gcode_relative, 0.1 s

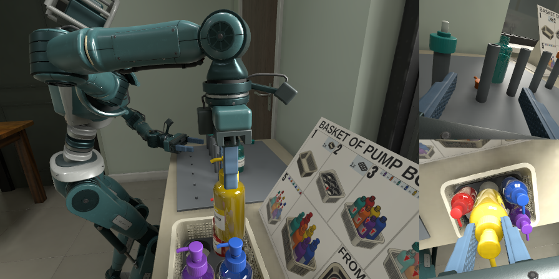R 102 -736 1053, 0 0 -100, -49 -87 0, 31. L 339 -228 895, 51 -86 0, -86 -51 0, 80. Base. Camera -114 -1010 1241, 52 78 -34, 82 -57 -4

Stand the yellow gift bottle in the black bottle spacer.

T1 G91 G1 X-0.1 Y-0.8 Z-14.0 A0.0 B0.0 C0.0 S0.0
